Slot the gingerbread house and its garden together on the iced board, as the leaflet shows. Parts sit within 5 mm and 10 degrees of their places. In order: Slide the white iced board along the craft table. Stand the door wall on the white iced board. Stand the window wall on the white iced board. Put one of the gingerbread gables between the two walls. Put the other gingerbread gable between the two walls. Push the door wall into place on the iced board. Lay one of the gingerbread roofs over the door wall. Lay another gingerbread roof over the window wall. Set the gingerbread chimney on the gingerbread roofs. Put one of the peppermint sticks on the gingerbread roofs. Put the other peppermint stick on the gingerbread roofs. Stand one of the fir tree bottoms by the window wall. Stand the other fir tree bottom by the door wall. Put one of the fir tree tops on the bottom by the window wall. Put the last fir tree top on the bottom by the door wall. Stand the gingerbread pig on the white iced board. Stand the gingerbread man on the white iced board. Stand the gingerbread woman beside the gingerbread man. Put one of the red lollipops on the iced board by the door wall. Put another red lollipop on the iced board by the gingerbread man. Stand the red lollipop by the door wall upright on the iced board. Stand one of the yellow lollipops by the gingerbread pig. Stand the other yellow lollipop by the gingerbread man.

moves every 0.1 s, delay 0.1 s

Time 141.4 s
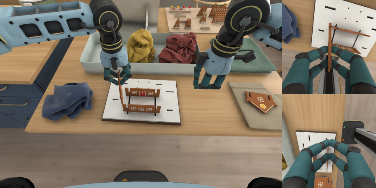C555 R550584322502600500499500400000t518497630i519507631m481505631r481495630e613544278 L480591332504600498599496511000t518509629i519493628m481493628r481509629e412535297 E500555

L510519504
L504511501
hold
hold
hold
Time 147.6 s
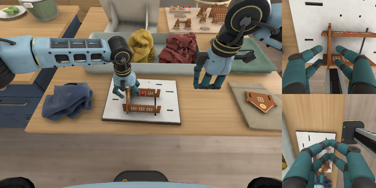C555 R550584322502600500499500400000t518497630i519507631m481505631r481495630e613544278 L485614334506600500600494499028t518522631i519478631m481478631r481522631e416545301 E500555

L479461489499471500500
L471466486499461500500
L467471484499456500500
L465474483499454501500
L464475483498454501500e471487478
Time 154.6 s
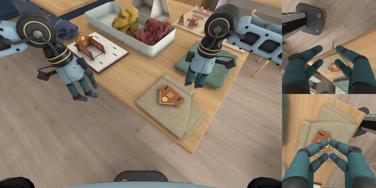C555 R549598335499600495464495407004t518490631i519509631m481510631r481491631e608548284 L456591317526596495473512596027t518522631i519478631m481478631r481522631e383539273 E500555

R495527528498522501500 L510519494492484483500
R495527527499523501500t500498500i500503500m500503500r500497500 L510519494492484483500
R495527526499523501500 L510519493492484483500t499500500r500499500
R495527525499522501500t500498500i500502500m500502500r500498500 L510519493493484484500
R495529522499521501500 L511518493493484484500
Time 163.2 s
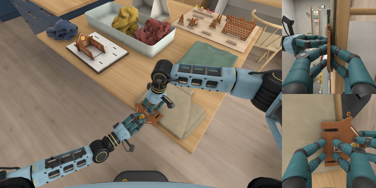C555 R516636328493599492422490438013t519486631i519515631m481515631r481485631e586566298 L498640313576503565499600497000t519507630i519492630m481492630r481508630e399604245 E500555

hold
hold
Rt500499500i500501500
hold
L500500499
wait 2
R501497499t500499501
R503490501
R508471505t500499501
R513453509t500499500r500499500 L500499499
R517446510500498500500 L500495499
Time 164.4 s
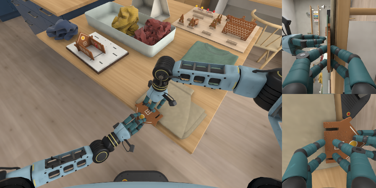C555 R517631329493599492422489438015t519485632i519515631m481515631r481485631e587565297 L498640313576503565499600497000t519507630i519492630m481492630r481508630e399604245 E500555

R519449507500495500500i500501500m500501500r500498500 L500490499
R522454502501489499500 L500482500
R526458497502483499500t500498500i500502500m500502500r500498500 L499476500500501501500
R529463492502478498500i500502500m500502500 L495474500502505505500
R531467489502476498500t500497500i500503500m500503500r500498500 L491475501505510510500
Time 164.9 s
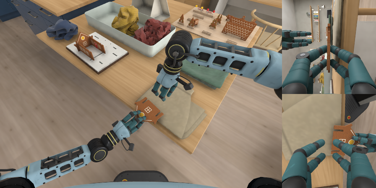C555 R526611331494600493431491428017t519483632i519516631m481516631r481483631e594556295 L498634313577504564498600496000t519507630i519492631m481492630r481508630e398603243 E500555

R530469487502475498500r500498500 L486476502507514513500
R529469487502476498500t500498500i500503500m500503500r500497500 L483479502508516515500
R529471487502476498500i500502500e521485483 L482481502508516516500
R529472488502476498500t500498500i500502500m500502500r500497500 L482483502508516516500
R529472488502475498500 L483483503508516516500
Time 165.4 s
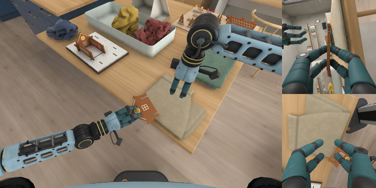C555 R537598327498600495460495408024t519480632i519520631m481520631r481480631e604550289 L492625314586515549479597509000t519507630i519492631m481492630r481508630e387590251 E500555

R528471488502475499500t500498500i500502500m500502500r500498500 L483484503508516516500
R529471488502475498500i500502500 L483484504508516516500
R529472489502477498500 L483484503507516516500
R521480492502484499500 L483483503507516517500
R512489495501491499500 L483483502507517517500
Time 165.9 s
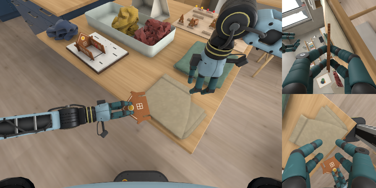C555 R548586323501600499494499400028t519478632i519522631m481522631r481478631e612546280 L485618315590530531461588526000t519507630i519492631m481492630r481508630e380568264 E500555

L483483503507517517500
L482484503507517517500
L482484503507516517500e506458509
L483484503508517517500t500482490i500529481e505464505
L483484502508517517500e505471503
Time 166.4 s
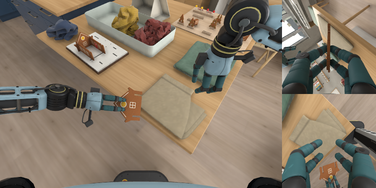C555 R550585322502600500499500400028t519478632i519522631m481522631r481478631e613545278 L478611317586549514451574546000t519507630i519492631m481492630r481508630e381546270 E500555

L483484502508517518500e504475501
L483484501507516518500e504481500
L483485501507516518500e503486500
L484484502507516517500e503490501
L484483503508516517500e503493502
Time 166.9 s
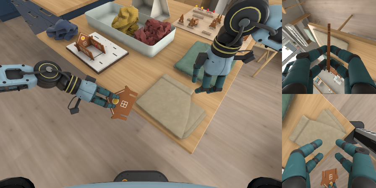C555 R550585322502600500499500400028t519478632i519522631m481522631r481478631e613545278 L472604317574567502448555565000t519507630i519492630m481492630r481508630e382537269 E500555

L484483503508516517500e503496503
L483483503508516517500e503498504
L483483502507516517500e503499505
L484484501507516517500e504500507
L484484501508516517500
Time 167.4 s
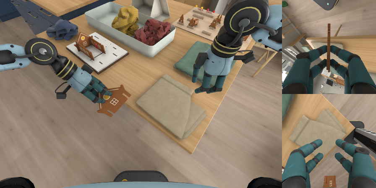C555 R550585322502600500499500400028t519478632i519522631m481522631r481478631e613545278 L465597319556583495455535582000t519507630i519492630m481492630r481508630e382535269 E500555

L484484501508517517500
L484483502508517518500
L484483502507516518500
L485484501507516517500
L485484500507516517500
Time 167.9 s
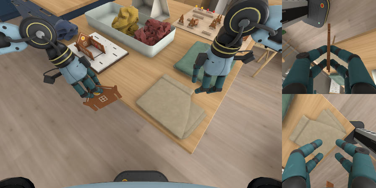C555 R550585322502600500499500400028t519478632i519522631m481522631r481478631e613545278 L458591319533594495469516594000t519507630i519492630m481492630r481508630e384531272 E500555

L485484500508516517500
L485484500508516517500
L485483501508516517500
L486484501507515516500
L490488500505511512500
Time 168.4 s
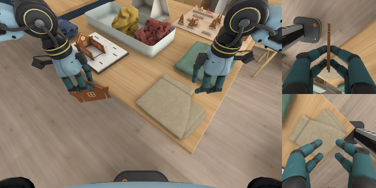C555 R550585322502600500499500400028t519478632i519522631m481522631r481478631e613545278 L452584320509600501490500600000t519507630i519492630m481492630r481508630e387526273 E500555

hold
hold
L499499499
hold
hold
B502500500
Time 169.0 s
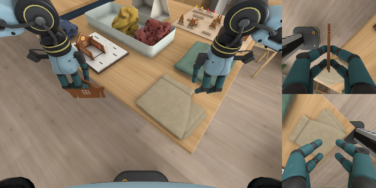C555 R550585322502600500499500400028t519478632i519522631m481522631r481478631e613545278 L450582320502600504498496600000t519507630i519492630m481492630r481508630e389523273 E500555

B507501501
B516502503
B525502504
L499501503 B532503505
B539504506
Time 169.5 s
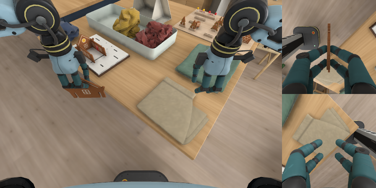C555 R550585323502600500499500400028t519478632i519522631m481522631r481478631e613545278 L450582321502600504498496600000t519507630i519492630m481492630r481508630e389523273 E500555

B545504507
B550504507
B553505508
B555506509
B557506509
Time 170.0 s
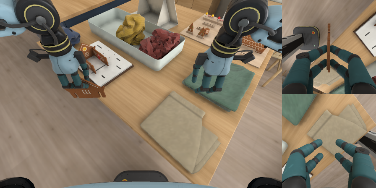C555 R550585322502600500499500400028t519478632i519522631m481522631r481478631e613545275 L450582320501600504498496600000t519507630i519492630m481492630r481508630e389523271 E500555

B557506509
B554505508
B551505508
B547505507
R500499497 B542504506
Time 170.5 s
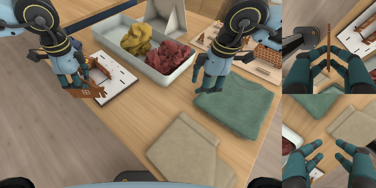C555 R550585322502600500499500400028t519478632i519522631m481522631r481478631e614545275 L450582320502600504498496600000t519507630i519492630m481492630r481508630e389523270 E500555

B535503505
B528503505
B520502504
B512501502
hold
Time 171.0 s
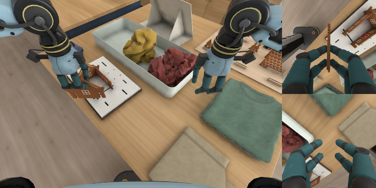C555 R550585321502600499499499400028t519478632i519522631m481522631r481478631e614545276 L450582319502600504498496600000t519507630i519492630m481492630r481508630e389523271 E500555

Lt500483491i499529480m499528482r499472482
hold
hold
hold
hold
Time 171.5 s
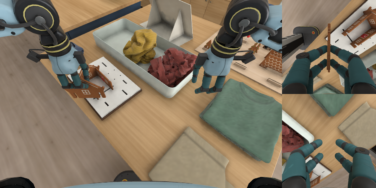C555 R550585322502600500499500400028t519478632i519522631m481522631r481478631e613545279 L450582320502600504498496600000t519507630i519492630m481492630r481508630e389523273 E500555

hold
hold
L501505516500485500500
L501511536500470501500
L502515551500459501500
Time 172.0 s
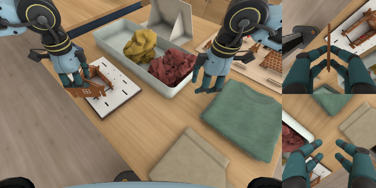C555 R550585322502600500499500400028t519478632i519522631m481522631r481478631e613545279 L450583323501600504490496599000t519507630i519492630m481492630r481508630e389523274 E500555

L502516556500456502500
L503518553500456502500
L502521547501460502500e532504529
L502525536501472501500e526508524
L501528525e519510518
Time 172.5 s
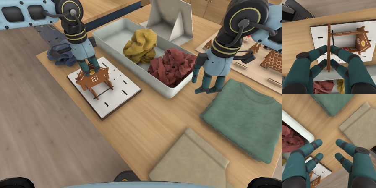C555 R550585322502600500499500400028t519478632i519522631m481522631r481478631e613545278 L451591345497600501435497576000t519507630i519492630m481492630r481508630e402523286 E500555

L501522513
hold
L500504501
hold
L500499499501500500500
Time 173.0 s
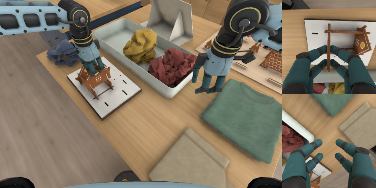C555 R550585322502600500499500400028t519478632i519522631m481522631r481478631e613545278 L451598350496600502429496571000t519507630i519492630m481492630r481508630e406526291 E500555

L500499499
L499501499
L498504500501500500500
L498506500
L498506501
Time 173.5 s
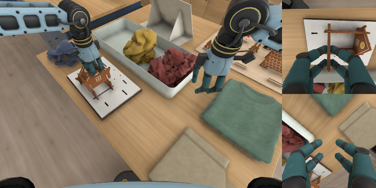C555 R550585322502600500499500400028t519478632i519522631m481522631r481478631e613545278 L451599350496600503429496571000t519507630i519492630m481492630r481508630e406526291 E500555

L498508501501500500500
L499510501
L499516500
L500524500
L500524499
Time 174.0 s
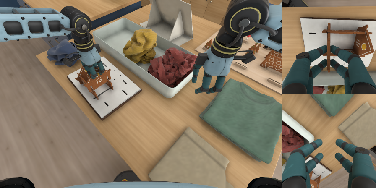C555 R550585322502600500499500400028t519478632i519522631m481522631r481478631e613545278 L451603351496600503429495571000t519507630i519492630m481492630r481508630e406528292 E500555

L500516499
hold
hold
hold
hold
hold
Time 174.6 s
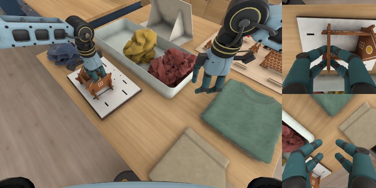C555 R550585322502600500499500400028t519478632i519522631m481522631r481478631e613545278 L451609351496600504429495571000t519507630i519492630m481492630r481508630e407530293 E500555

L500501498501500499500
L500503497
L499506497
L499509498
L498514498501501498500
L498520497502501497500e491516499
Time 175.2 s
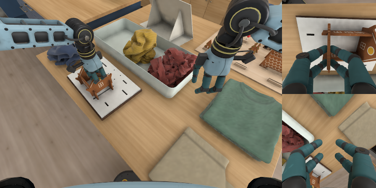C555 R550585322502600500499500400028t519478632i519522631m481522631r481478631e613545279 L451610351497600505429495570000t519507630i519492630m481492630r481508630e406531293 E500555

L498522498502500497500t500481489i500528482e490519499
L499523499e495516501
L500522501
L500521501
L501522502497500501500
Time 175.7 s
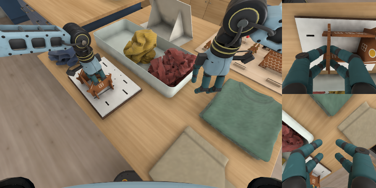C555 R550585323502600500499500400028t519478632i519522631m481522631r481478631e613546281 L450612351501600509429494570000t519507629i519492630m481492629r481507629e403534294 E500555

L502523503496500502500
L503524505496500503500
R500502505 L500503505499500500500
hold
hold
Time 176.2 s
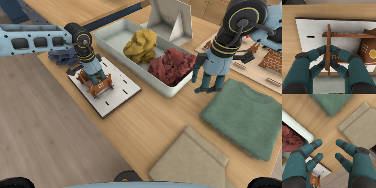C555 R550585323502600500499500400028t519478632i519522631m481522631r481478631e613545281 L450612351499600507429495570000t519506629i519491630m481491630r481507629e403534295 E500555

hold
hold
hold
L500504500
L500503500
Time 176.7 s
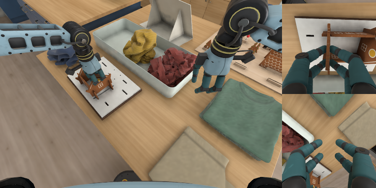C555 R550585322502600500499500400028t519478632i519522631m481522631r481478631e613545279 L450612350500600506429495571000t519506629i519491630m481491630r481507629e403534293 E500555

L500502499
L500501499
L499500499
L499499499
hold
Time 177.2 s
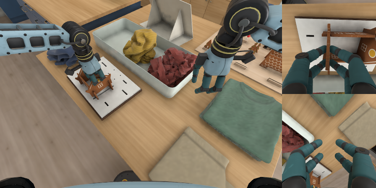C555 R550585322502600500499500400028t519478632i519522631m481522631r481478631e613545278 L449612350500600506429495571000t519506629i519491630m481491630r481507629e402534291 E500555

L500496498
L500493498
L499490498
L499490499
L500493499
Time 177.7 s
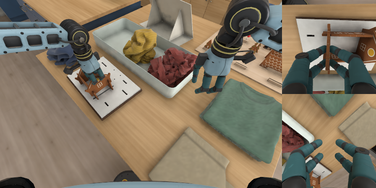C555 R550585322502600500499500400028t519478632i519522631m481522631r481478631e613545278 L449609349500600507429495570000t519506629i519491630m481491630r481507629e402533290 E500555

R500500499
hold
hold
L501500500499501500500
L501500501497501500500
L502500502495501500500
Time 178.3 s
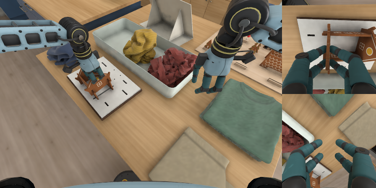C555 R550585322502600500499500400028t519478632i519522631m481522631r481478631e613545278 L449608349500600506429496571000t519506629i519491630m481491630r481507629e402532290 E500555

L502500502495501500500
L502501503495502501500
L502501502495502501500
hold
hold
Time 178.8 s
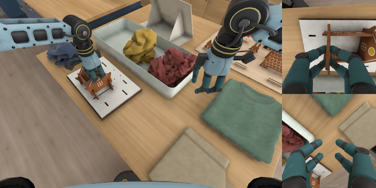C555 R550585322502600500499500400028t519478632i519522631m481522631r481478631e613545278 L450609351499600499431500572000t519506629i519491630m481491630r481507629e405534293 E500555

L500499499
hold
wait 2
L500500499499500500500
L500501499499500501500
L500501499498501502500
